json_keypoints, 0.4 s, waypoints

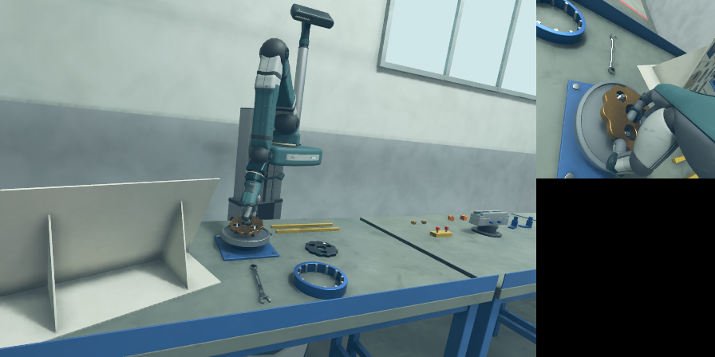R 277 -314 78, -8 14 -99, 53 -84 -16, 19, tips 17 23 107, 18 70 109, 6 45 63. Base. Camera 1010 -874 404, -75 63 -18, 63 77 10
{"arm": {"points": [286.9, -330.3, 196.4, 266.5, -297.8, 81.1, 287.0, -330.3, 74.9], "thumb": [16.8, 23.5, 107.0], "index": [17.8, 70.0, 108.9], "middle": [6.3, 44.7, 62.9]}, "base": [0.0, 0.0, 0.000]}

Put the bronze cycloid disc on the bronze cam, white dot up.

{"arm": {"points": [286.6, -328.2, 194.9, 270.5, -302.6, 78.1, 283.6, -323.3, 74.4], "thumb": [16.8, 31.4, 105.0], "index": [18.8, 60.0, 104.9], "middle": [6.3, 44.8, 62.8]}, "base": [0.1, 0.0, 0.001]}
